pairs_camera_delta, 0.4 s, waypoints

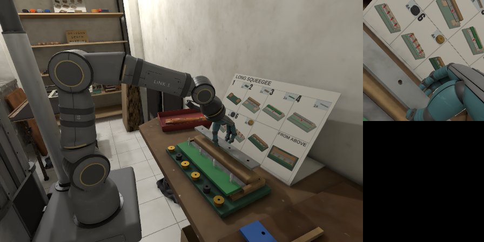R 138 71 649, -3 93 37, 89 -15 44, 31, tips 12 16 105, 18 60 105, 3 61 106. Base. Camera 1280, -5 -91 -40

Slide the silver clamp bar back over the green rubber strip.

position x=-51 y=+1 z=-29 rotation rx=+0.8 ry=+0.1 rz=-1.0 grip=-15 thumb thumb_x=+1 thumb_y=+16 thumb_z=-3 index index_x=+0 index_y=-10 index_z=-2 middle middle_x=+0 middle_y=-5 middle_z=-1
